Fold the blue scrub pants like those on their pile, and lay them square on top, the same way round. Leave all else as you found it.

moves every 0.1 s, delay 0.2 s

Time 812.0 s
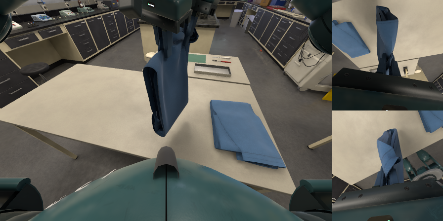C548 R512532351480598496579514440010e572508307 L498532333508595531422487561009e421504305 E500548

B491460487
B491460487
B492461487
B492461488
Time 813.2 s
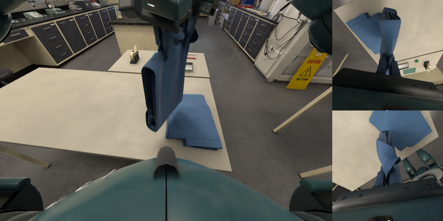C548 R512532351480598496579514440010e572508307 L498532333507595531422487561009e422504305 E500548

B494472491
B495474492
B495476493
B495479493
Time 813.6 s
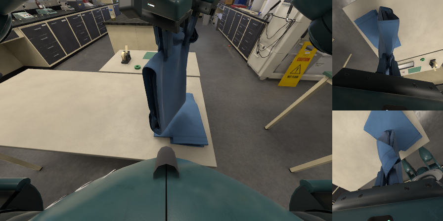C548 R512532351480598496579514440010e574508306 L498532333507595531422487561009e424504305 E500548

B496481493
B497483494
B497485496
B497488496
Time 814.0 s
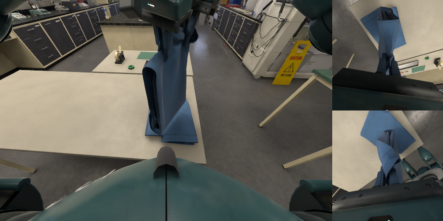C548 R512532351480598496579514440010e573508307 L498532333507595531422487561009e423504305 E500548

B498490497
B499493498
B499495499
hold
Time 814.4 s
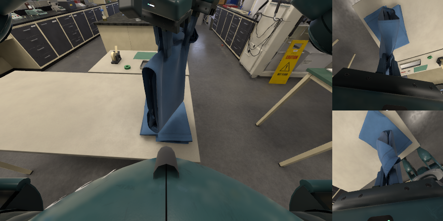C548 R512532351480598496579514440010e574508306 L498532333507595531422487561009e424504305 E500548

hold
hold
hold
hold
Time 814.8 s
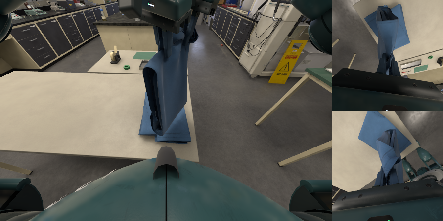C548 R512532351480598496579514440010e574508306 L498532333507595531422487561009e424504305 E500548

hold
R500500500500500500500
hold
hold
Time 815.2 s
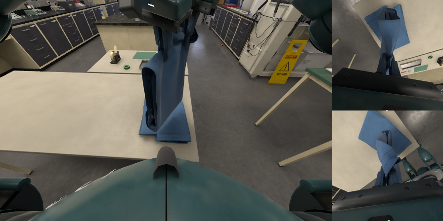C548 R512532351480598496579514440010e574508306 L498532333507595531422487561009e424504305 E500548

hold
hold
hold
hold
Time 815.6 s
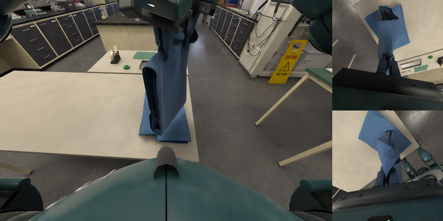C548 R512532351480598496579514440010e574508306 L498532333507595531422487561009e424504305 E500548

hold
hold
hold
hold
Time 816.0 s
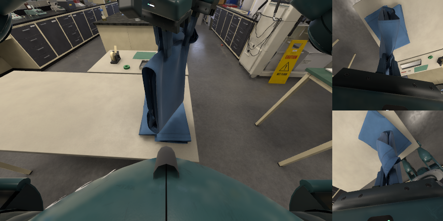C548 R512532351480598496579514440010e574508306 L498532333507595531422487561009e424504305 E500548

hold
hold
hold
hold
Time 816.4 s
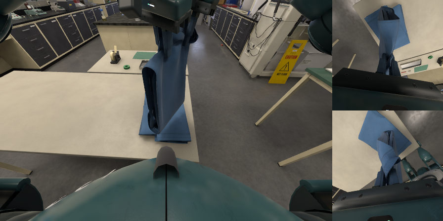C548 R512532351480598496579514440010e574508306 L498532333507595531422487561009e424504305 E500548

hold
hold
hold
hold
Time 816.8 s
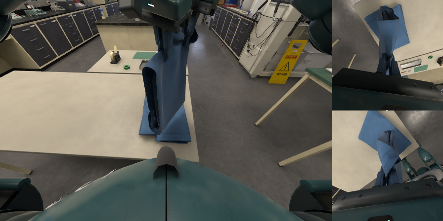C548 R512532351480598496579514440010e574508306 L498532333507595531422487561009e424504305 E500548

hold
hold
hold
hold
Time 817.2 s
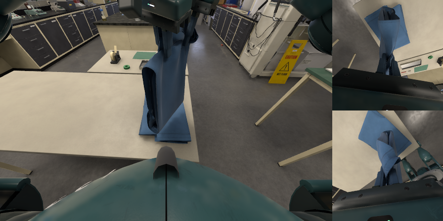C548 R512532351480598496579514440010e574508306 L498532333507595531422487561009e424504305 E500548

hold
hold
hold
hold
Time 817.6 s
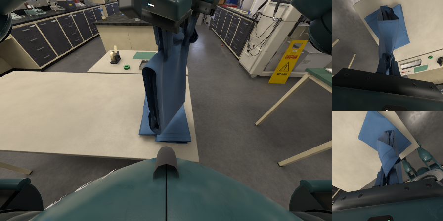C548 R512532351480598496579514440010e574508306 L498532333507595531422487561009e424504305 E500548

hold
hold
hold
hold
hold
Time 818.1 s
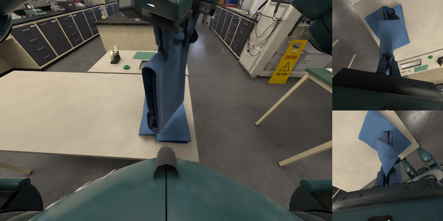C548 R512532351480598496579514440010e574508306 L498532333507595531422487561009e424504305 E500548

hold
hold
R500499502501501500500 L500500503501501500500
R500499504501503501500 L499500506501502501500
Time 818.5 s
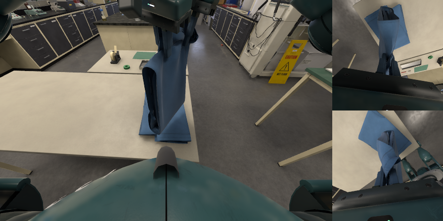C548 R512532351480598496579514440010e574508306 L498532333507595531422487561009e424504305 E500548

R499500505502503501500 L498500508502503501500
R500500506502503501500 L499500508502504501500
R500500507502504502500 L498500509502504501500
R500500507502504502500 L498500510503504501500
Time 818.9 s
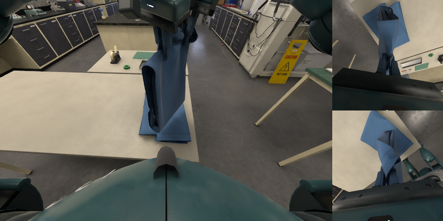C548 R512532352479598499577516438010e574508306 L497532335508594532424485563009e424505305 E500548

R499500507502504501500 L498500511503504501500
R499500508502505501500 L498500511503504502500
R499500509503505502500 L498500511503504502500
R500500509503505502500 L499500512503505501500
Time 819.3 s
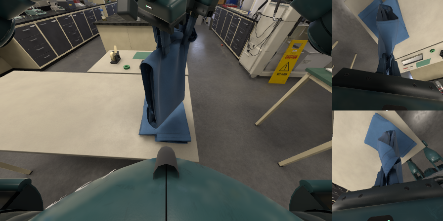C548 R512533356478597503573519434010e574509306 L497533340508593535428481566009e423506305 E500548

R500500509503505502500 L499500513503505501500
R499500509503505502500 L498500513503505502500
R499501509503505502500 L498500513504505502500
R499501510503505502500 L498500513504505502500
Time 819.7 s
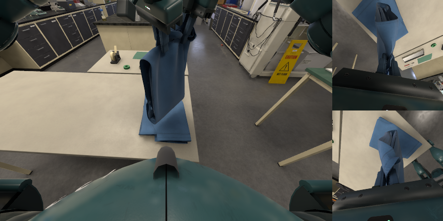C548 R511533360476597509567524430010e575509306 L496533345508592538433477570009e423507306 E500548

R500500510504505502500 L498500514504505502500
R499500510504506502500 L498500514504506501500
R500500511503506502500 L498500515504506501500
R499500511503506502500 L498500515504506502500
